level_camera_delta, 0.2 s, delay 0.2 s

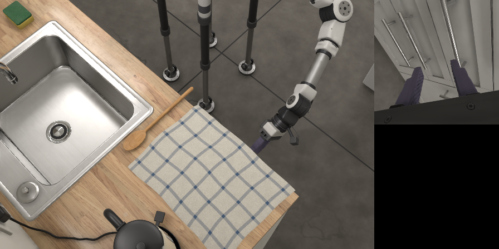R 175 1497 595, -63 60 -48, -48 -80 -36, 45. Camera 2177, -4 90 42, 100 4 0

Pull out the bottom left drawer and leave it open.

R476571477492497521500
